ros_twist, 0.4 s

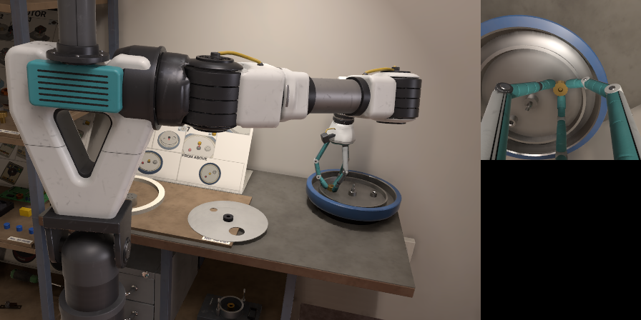R 543 -550 59, 0 0 -100, 96 29 0, 21, tips 0 -17 199, 14 8 199, -14 10 200. Base. Camera -708 -255 633, 92 -1 -38, 2 -100 8

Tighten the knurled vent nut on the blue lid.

twist: {linear: {x: -0.001, y: 0.001, z: 0.000}, angular: {x: 0.01, y: 0.00, z: 1.56}}
gripper: {position: 0.027}
thumb: {thumb_x: 0.000, thumb_y: -0.013, thumb_z: 0.002}
index: {index_x: 0.014, index_y: 0.005, index_z: 0.003}
middle: {middle_x: -0.016, middle_y: 0.013, middle_z: 0.003}
cmd_vel: {linear: {x: 0.000, y: 0.000}, angular: {z: 0.000}}
